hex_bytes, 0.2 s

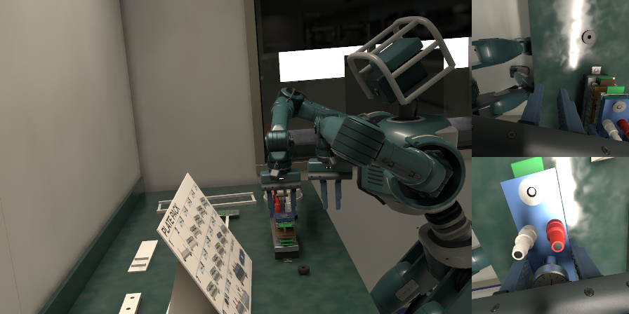R 96 481 1405, 0 100 0, -100 0 0, 52. L 218 429 1282, 0 100 0, -97 0 25, 22. Base. Camera 1365, -2 21 98, 100 8 0

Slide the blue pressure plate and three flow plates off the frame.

8018067938008008009E9800800800800800800CDC800800800
